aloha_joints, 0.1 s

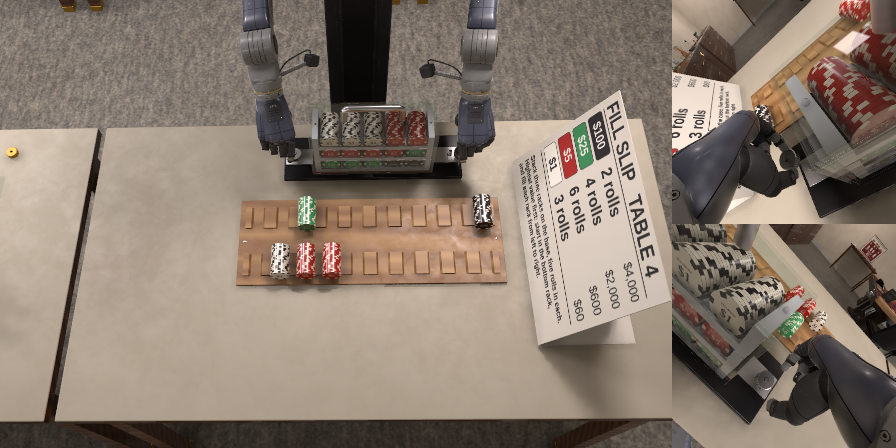R joints -4 -41 -1 126 7 -49 -12, 275 -159 58, 0 0 -100, 97 24 0, 28, tips 15 17 125, 15 76 125, 6 44 75, -10 40 66, -21 39 60. L joints -24 -42 18 126 4 -49 12, 290 225 60, 0 0 -100, -100 0 0, 13, tips 15 -27 124, 15 -66 125, 6 -45 63, -11 -43 56, -22 -41 51. Torso joints 701. Base. Camera 1061 -5 1303, -43 -3 -90, -1 100 -3
[-0.412, -0.737, 0.312, 2.198, 0.077, -0.852, 0.214, 0.14, 0.015, -0.027, 0.124, 0.015, -0.066, 0.125, 0.006, -0.045, 0.063, -0.011, -0.043, 0.056, -0.022, -0.041, 0.051, -0.067, -0.715, -0.016, 2.207, 0.114, -0.859, -0.210, 0.29, 0.015, 0.017, 0.125, 0.015, 0.076, 0.125, 0.006, 0.044, 0.075, -0.010, 0.040, 0.066, -0.021, 0.039, 0.060, 0.701, 0.000, 0.000, 0.000]

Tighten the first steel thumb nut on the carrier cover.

[-0.405, -0.743, 0.298, 2.200, 0.066, -0.847, 0.221, 0.00, 0.017, -0.041, 0.120, 0.017, -0.052, 0.121, 0.006, -0.045, 0.063, -0.011, -0.043, 0.056, -0.021, -0.041, 0.051, -0.066, -0.715, -0.017, 2.208, 0.112, -0.858, -0.209, 0.29, 0.015, 0.017, 0.125, 0.015, 0.076, 0.125, 0.006, 0.044, 0.075, -0.010, 0.040, 0.066, -0.021, 0.039, 0.060, 0.701, 0.000, 0.000, 0.000]
